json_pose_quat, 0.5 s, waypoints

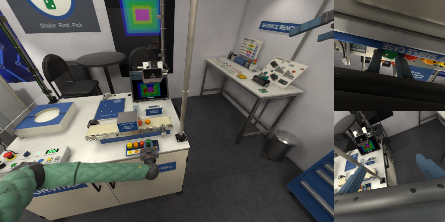R 506 -539 1544, 87 5 -49, -2 -99 -14, 110. L 711 -4 904, 100 0 -7, 0 100 0, 29. Base. Camera 144 -22 1603, 77 -15 -62, -19 -98 0
{"right": {"position": [0.506, -0.539, 1.544], "rotation": [0.055, -0.863, 0.044, -0.501], "gripper": 0.110}, "left": {"position": [0.711, -0.004, 0.904], "rotation": [0.683, 0.000, 0.730, 0.000], "gripper": 0.029}, "base": [0.000, 0.000, 0.000]}

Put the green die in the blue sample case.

{"right": {"position": [0.507, -0.540, 1.544]}, "left": {"position": [0.711, -0.005, 0.896], "rotation": [0.675, 0.003, 0.738, 0.002], "gripper": 0.000}, "base": [0.000, -0.001, 0.000]}
